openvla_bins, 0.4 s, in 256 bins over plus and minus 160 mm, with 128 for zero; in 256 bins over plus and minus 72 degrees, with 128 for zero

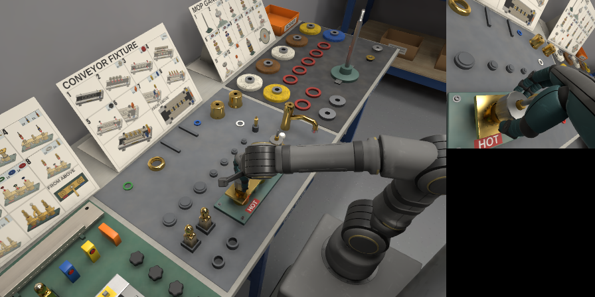R 49 81 869, 1 70 72, -15 -71 69, 43, tips 13 12 105, 20 67 106, 5 67 106. Base. Camera 779, -1 -69 -72

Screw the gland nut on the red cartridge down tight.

128 128 128 127 70 67 134 128 128 128 128 128 128 128 128 128 128 128 128
